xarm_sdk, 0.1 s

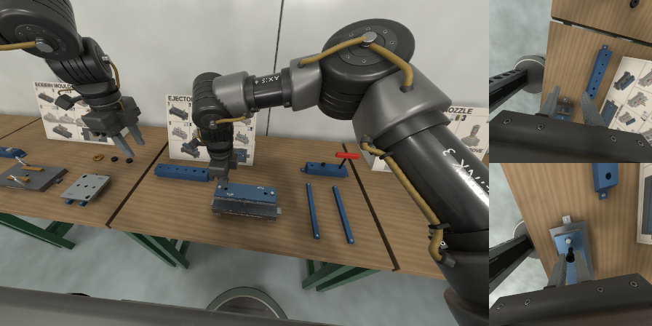R 452 100 157, 0 0 -100, 100 -5 0, 16. L 453 345 284, 0 0 -100, 100 -6 0, 40. Base. Camera 131 8 580, 69 6 -72, 9 -100 0
right.set_servo_cartesian([452.4, 100.2, 156.5, -179.8, 0.1, 87.2])
right.set_gripper_position(124)
left.set_servo_cartesian([452.6, 345.1, 284.2, -179.8, 0.2, 86.7])
left.set_gripper_position(309)
base.move(0.0, 0.0, 0.0)

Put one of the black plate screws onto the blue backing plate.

right.set_servo_cartesian([452.5, 100.4, 150.3, -179.9, 0.1, 87.2])
right.set_gripper_position(101)
left.set_servo_cartesian([452.6, 344.7, 284.3, -179.8, 0.1, 86.7])
